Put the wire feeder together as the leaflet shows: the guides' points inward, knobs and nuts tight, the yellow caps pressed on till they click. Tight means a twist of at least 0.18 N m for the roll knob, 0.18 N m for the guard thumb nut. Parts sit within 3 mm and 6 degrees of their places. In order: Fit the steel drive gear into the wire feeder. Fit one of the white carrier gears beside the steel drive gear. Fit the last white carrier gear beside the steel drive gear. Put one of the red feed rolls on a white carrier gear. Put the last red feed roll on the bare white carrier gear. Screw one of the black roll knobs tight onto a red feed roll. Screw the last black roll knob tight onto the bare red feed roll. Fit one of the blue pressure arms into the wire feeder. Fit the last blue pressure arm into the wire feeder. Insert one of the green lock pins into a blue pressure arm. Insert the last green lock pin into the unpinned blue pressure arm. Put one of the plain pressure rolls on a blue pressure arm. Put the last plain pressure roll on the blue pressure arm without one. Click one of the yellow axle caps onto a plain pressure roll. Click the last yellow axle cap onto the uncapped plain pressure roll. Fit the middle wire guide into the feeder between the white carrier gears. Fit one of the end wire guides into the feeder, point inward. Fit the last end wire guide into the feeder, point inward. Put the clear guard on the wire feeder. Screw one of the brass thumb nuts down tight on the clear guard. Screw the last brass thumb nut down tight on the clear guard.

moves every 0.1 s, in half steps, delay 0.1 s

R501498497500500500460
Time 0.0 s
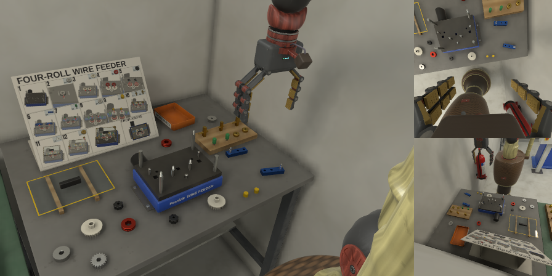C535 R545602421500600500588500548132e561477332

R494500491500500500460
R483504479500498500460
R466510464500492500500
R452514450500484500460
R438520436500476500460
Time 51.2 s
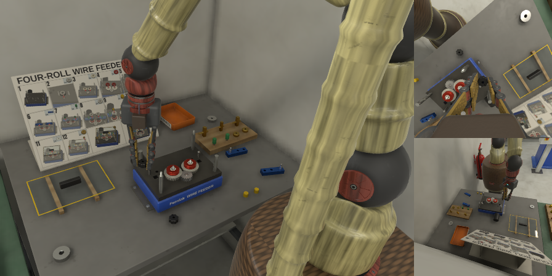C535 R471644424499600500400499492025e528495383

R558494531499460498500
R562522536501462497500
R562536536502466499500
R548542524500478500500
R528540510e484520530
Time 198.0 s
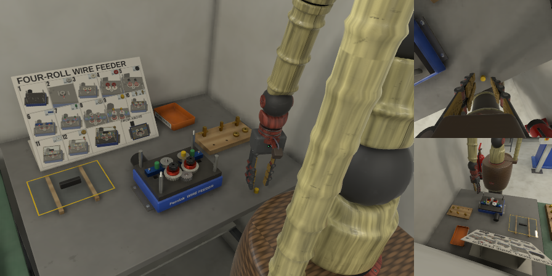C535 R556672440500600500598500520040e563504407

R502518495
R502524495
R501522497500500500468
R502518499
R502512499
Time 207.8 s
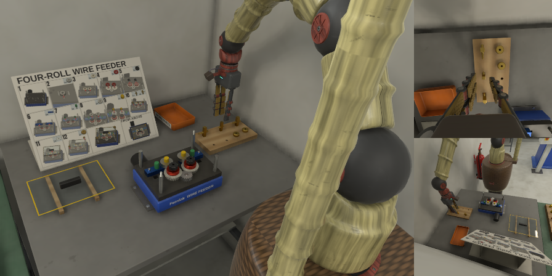C535 R529661518500600500558500419034e551525437

hold
hold
R499498498
R497498497
hold
hold
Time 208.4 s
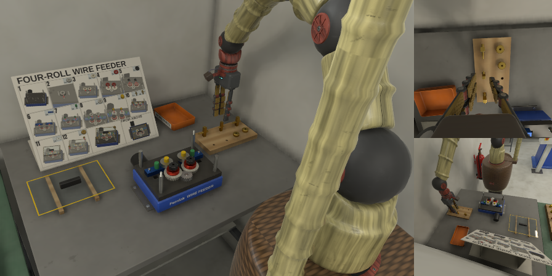C535 R528661518500600501558500419034e550525437

hold
R503506497500502500500
R505516496500504500500
R505522496500504500500
R502520499500502500466
R501516497
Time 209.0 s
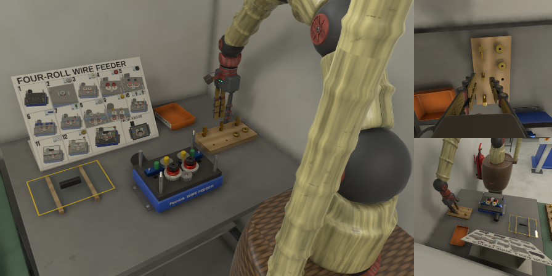C535 R529665518500600500557500418034e550527438

R501512497
hold
hold
hold
hold
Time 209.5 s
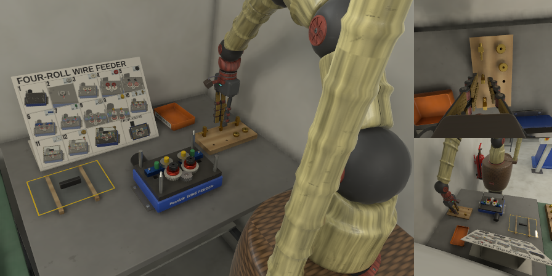C535 R529668518500600500556500417020e550529439

hold
hold
R499484498
R499470498
R501460497
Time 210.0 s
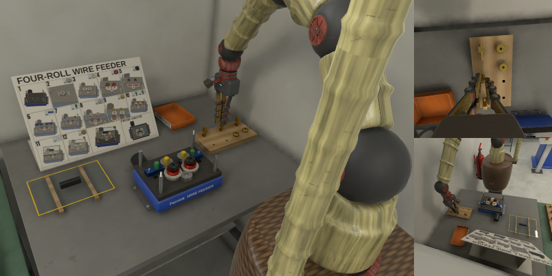C535 R529667518500600500556500417009e550529439

R500456496
R498444490
R493432481
R480428456500500500500
R467432429
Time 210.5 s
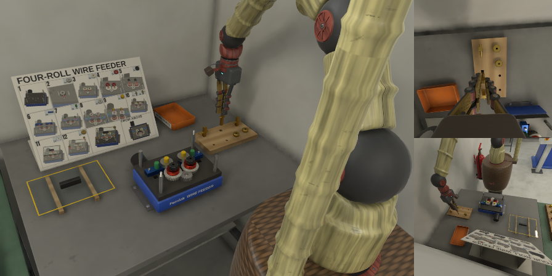C535 R528654516500600501556501417009e551520434

R460436415
R457440409
R457444408
R457446409498498501500
R457448409
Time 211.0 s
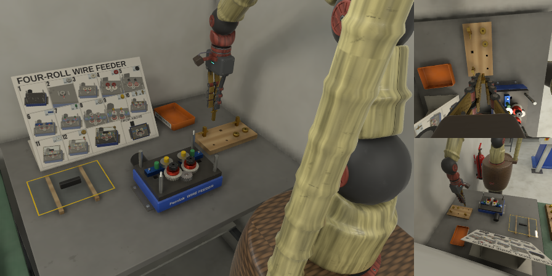C535 R518638495500600502556501417009e548503416

R456454406
R454468402
R454482400
R453498398
R454510400498498501500
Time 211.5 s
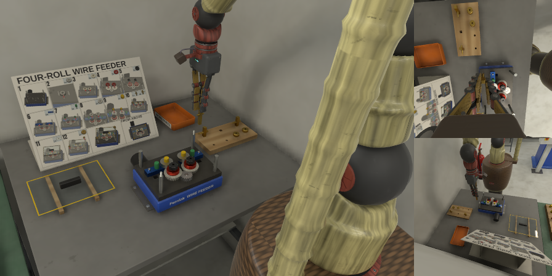C535 R505628469500600502557502418009e546492397

R455528404
R460542410
R471562432
R481572458
R492566480
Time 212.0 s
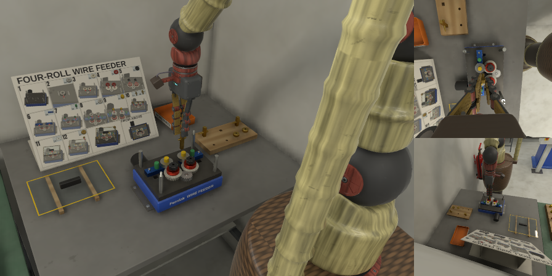C535 R494637446500600502558501418009e541491389

R499550492
R503532497
R504518499
R504506499
hold
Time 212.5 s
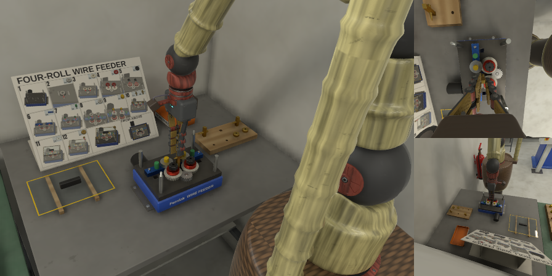C535 R492650443500600501558501418009e535497394

hold
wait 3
R504496500
hold
hold
hold
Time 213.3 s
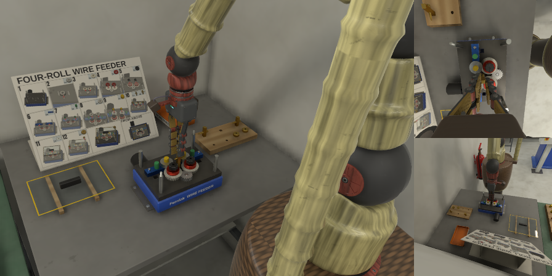C535 R493651443500600501558501418009e535497394

R502496499501500497500
R500496500504500494500
R499496498505500491500
R501496497506500493500
R501496497505498496500
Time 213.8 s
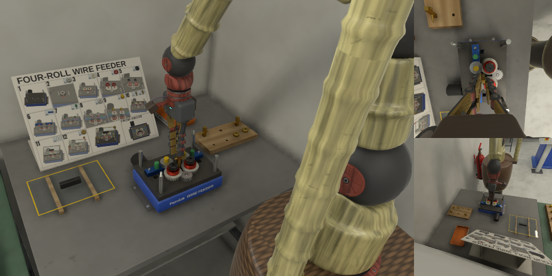C535 R492651443504600503558500418009e534498393

hold
R504500499500500500500
R504504500
R504506499
R502506499
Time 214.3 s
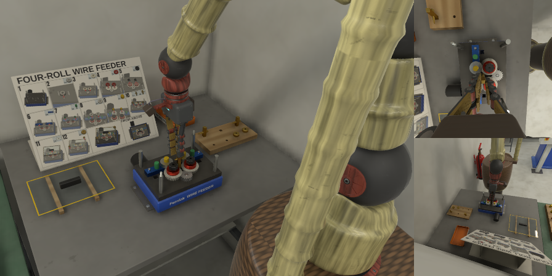C535 R492651443505600505558501419009e533498393

hold
hold
R502494499
R502490499
R504490499
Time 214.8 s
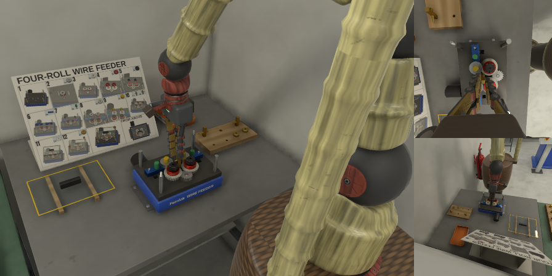C535 R492652443505600505558501419009e533499393

R504492499
hold
hold
R504498499
R504498500501500502500
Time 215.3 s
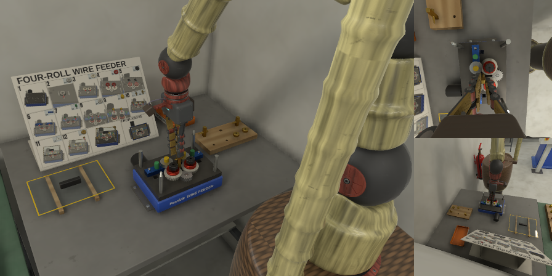C535 R492651443505600505558501419009e533498393

R504502500
R504504499
R504506499
R502506499
hold
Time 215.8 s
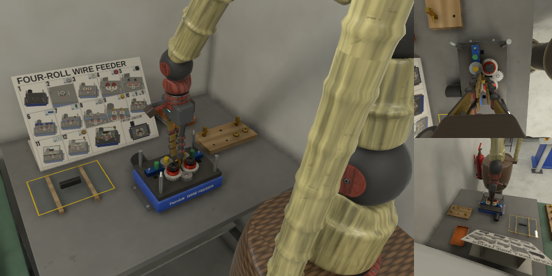C535 R492652443505600505558502419009e533498393

hold
R504498499501500502500
R504490499
hold
R504492499
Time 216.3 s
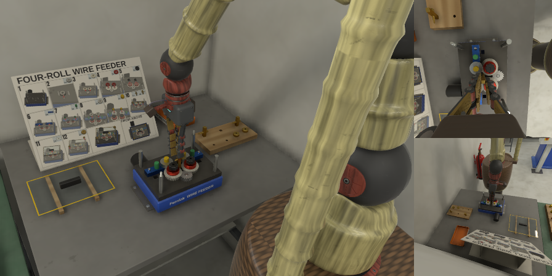C535 R492651443504600506558502419009e533498393

hold
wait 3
R504500499
R504504499
R502506499
R502506499502500499500
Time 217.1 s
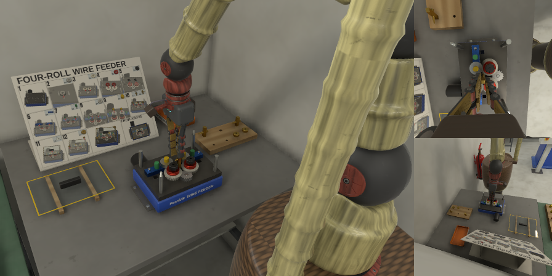C535 R492652443504600506558502419009e533498393

hold
hold
hold
R504496499
R504490499
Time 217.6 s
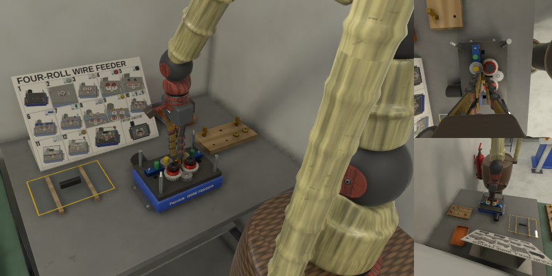C535 R492652443505600506558503419009e533498393

R504488499
hold
hold
hold
R504498499496500506500
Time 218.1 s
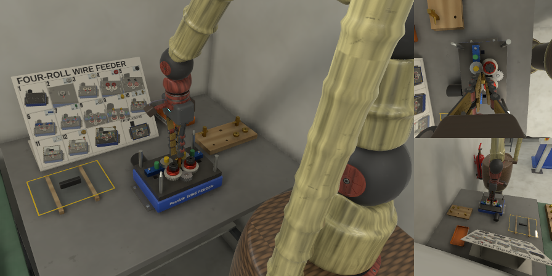C535 R492651443504600507558503419009e534498392

R506498500493500514500
R505498502
R503498501
R502502499
R501504497
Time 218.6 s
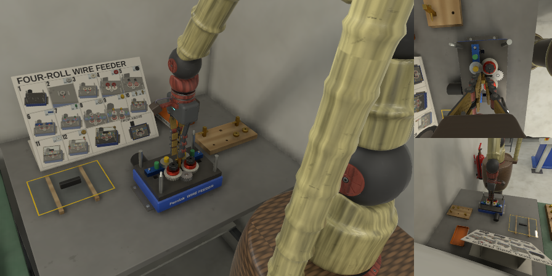C535 R493651443498600503558504419009e536497393

R502506499
R502504499
R504502499
hold
hold
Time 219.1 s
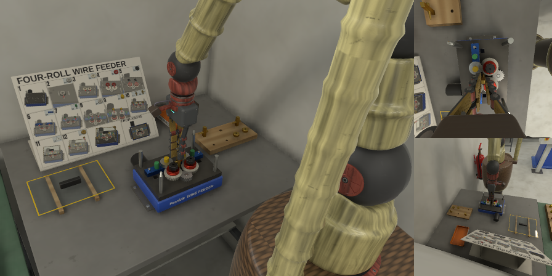C535 R493653443498600503558504419009e535498394

hold
R503498501
R503500501500500500510
R502502499500500500507
hold
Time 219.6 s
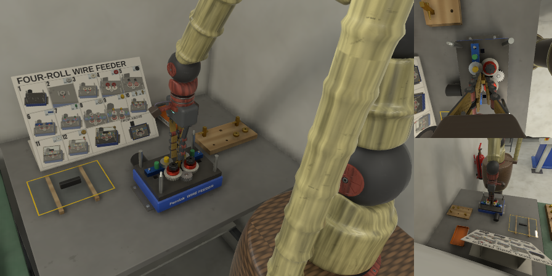C535 R493654443498600503558504419009e535499394

R504500499
hold
hold
R502496499
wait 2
R502478499
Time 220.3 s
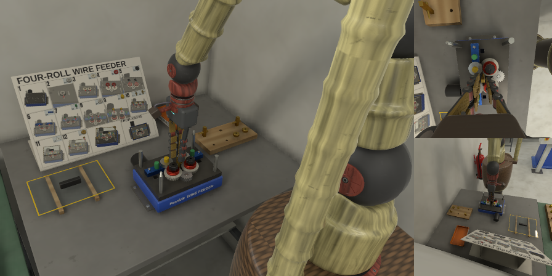C535 R493655443498600503558504419016e534499395

R503460501501500502520
R508446514
R514444531498500501500
R522454565
R531468593497500499500
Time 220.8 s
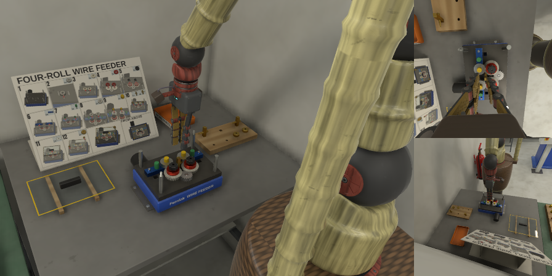C535 R494643448497600503558504419021e539494392

R535482609
R536488613499500498500
R537494608
R534498601
R530510585501500497500
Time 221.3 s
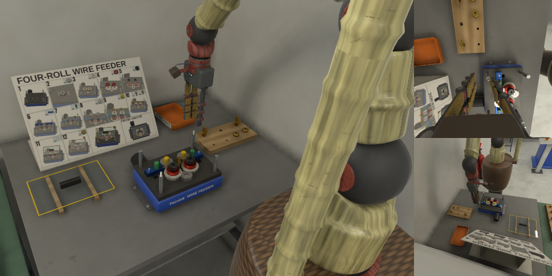C535 R503641477498600501558502419036e542499406

R525526574
R526544576
R526556582502500499500
R525560574500500500500
R520556561
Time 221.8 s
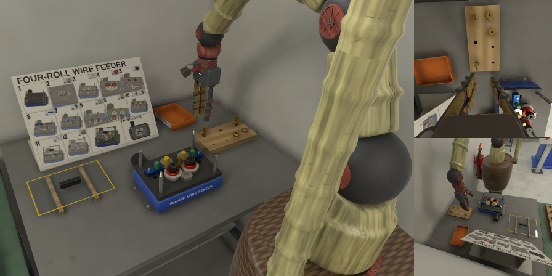C535 R510652499500600500558500419036e542512423

R512542536
R508530514
R503514501
hold
hold
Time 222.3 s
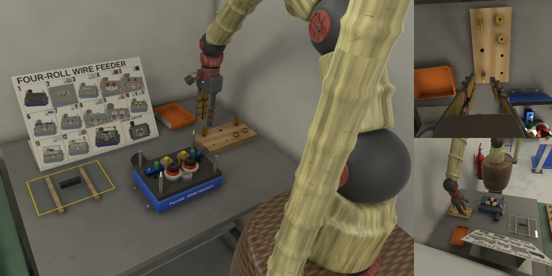C535 R512661506500600500558500419036e542522431

hold
hold
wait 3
R499496498
hold
R501496497
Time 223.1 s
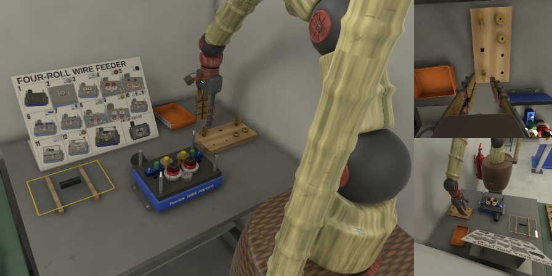C535 R512661506500600500558500419036e542522431

hold
R504502499
R504512499
R505522496
R503524497
R502520499500500500464
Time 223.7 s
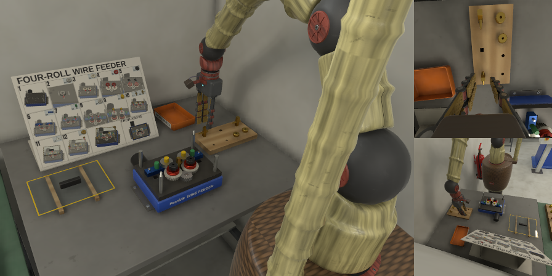C535 R512665506500600500558500419036e542524432

R502514499
R502508499
hold
R501498497
hold
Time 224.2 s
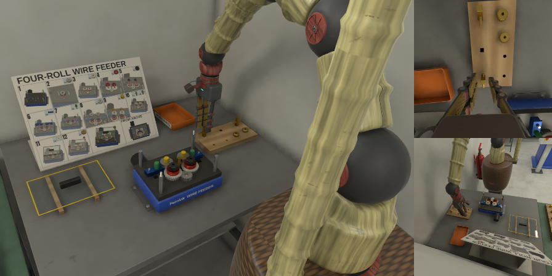C535 R512668506500600500558500419026e541526434

hold
hold
hold
R502482499
R502468499
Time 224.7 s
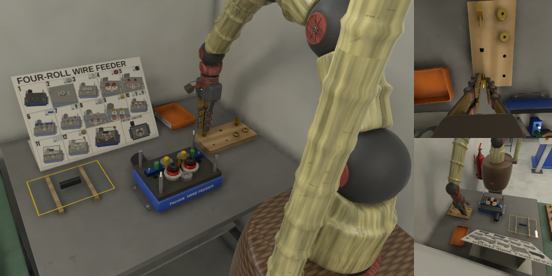C535 R512668506500600500558500419011e541526434

R501458497
R500454496
R501440491
R500426483
R498418458
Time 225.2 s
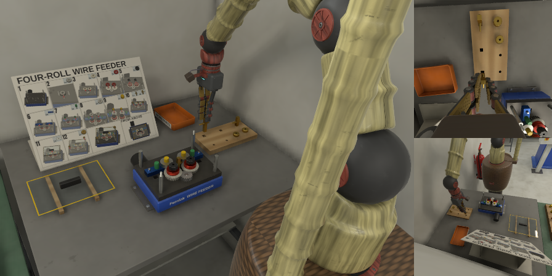C535 R512656505500600501558501419011e543519430

R496416431
R496418415
R494420410
R494432405
R494444399
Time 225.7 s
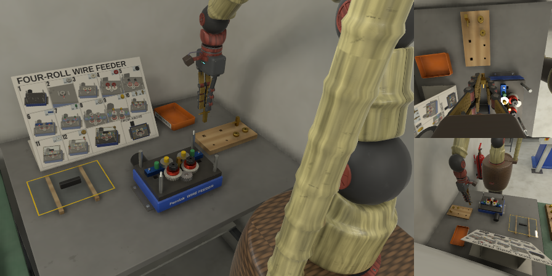C535 R511634486499600502558502419011e546501412

R494466393
R492486389
R493514402
R494538421
R499564453
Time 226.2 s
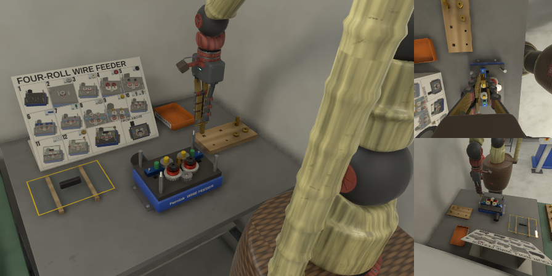C535 R509631459500600501558501419011e549489392

R501580480
R502574495
R504554499
R503532497
R503518497
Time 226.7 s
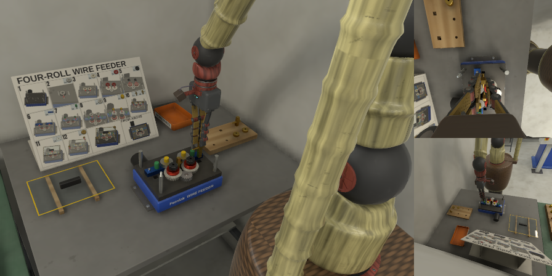C535 R508649454500600499558500419011e544496398

hold
hold
hold
R504498499
hold
R504500499
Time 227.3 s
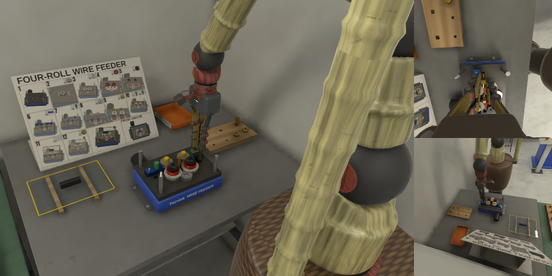C535 R508651454500600500558500419011e543498400

R504502500
R504506500
R502506499
R502506499
R502504499
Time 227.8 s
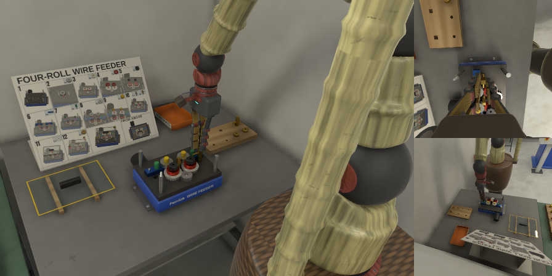C535 R509653454500600500558500419011e542499401

hold
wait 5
R504496499
hold
hold
R504504499
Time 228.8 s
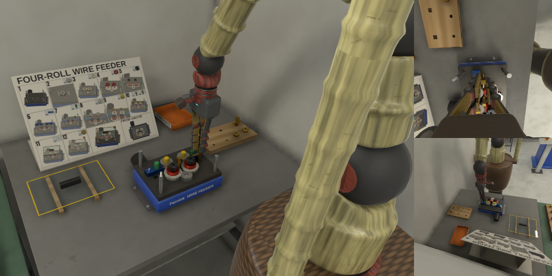C535 R509654454500600500558500419011e542499401

R502510499500500500512
R502508499
R502504499
hold
R504498499
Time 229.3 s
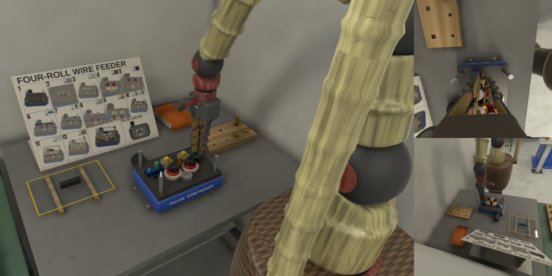C535 R509656454500600500558500419021e541500402

hold
hold
hold
hold
R502480499
R503460501500500500513
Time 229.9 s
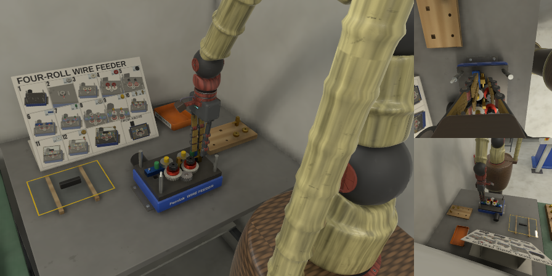C535 R509656454500600500558500419023e541500402

R507440506
R513432516
R524442544
R537464571
R548490593
